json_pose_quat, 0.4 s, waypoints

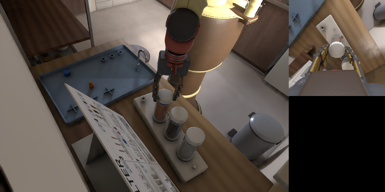R 515 288 193, -1 0 -100, -78 62 1, 58. Base. Camera 873 583 720, -42 -48 -77, -81 58 8
{"arm": {"position": [0.515, 0.288, 0.193], "rotation": [0.002, 0.433, -0.901, -0.004], "gripper": 0.058}, "base": [0.000, 0.000, 0.000]}

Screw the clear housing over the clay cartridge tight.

{"arm": {"position": [0.516, 0.288, 0.193], "rotation": [0.003, 0.421, -0.907, -0.004], "gripper": 0.072}}
